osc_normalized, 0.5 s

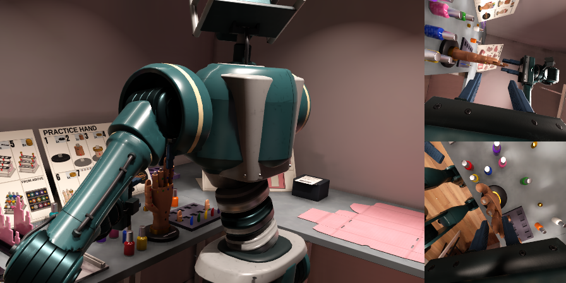R 351 -128 225, 0 0 -100, 98 -21 0, 28. L 291 43 183, 38 -93 0, 0 0 100, 56. Base. Camera -479 772 527, 58 -79 -18, -79 -60 7

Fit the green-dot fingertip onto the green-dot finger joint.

[0.001, -0.004, 0.132, 0.000, 0.000, 0.000, 0.49, 0.000, 0.000, 0.000, 0.000, 0.000, 0.000, -0.02, 0.000, 0.000, 0.000]
